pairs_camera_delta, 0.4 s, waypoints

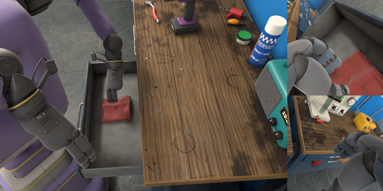R -152 103 515, 0 59 81, 75 54 -39, 83, tips 17 -11 104, 26 92 107, 7 92 107. L -119 -2 965, 1 61 79, -6 -79 61, 34, tips 17 -16 105, 26 -65 107, 7 -65 107. Camera 1585, -1 -59 -81

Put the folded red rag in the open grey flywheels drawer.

R: position x=+0 y=+0 z=+0 rotation rx=+0.0 ry=+0.1 rz=+0.0 | L: position x=-4 y=-85 z=-13 rotation rx=-6.6 ry=+0.2 rz=-0.2 thumb thumb_x=+0 thumb_y=+1 thumb_z=+0 index index_x=+0 index_y=+0 index_z=+0 middle middle_x=+0 middle_y=-1 middle_z=+0
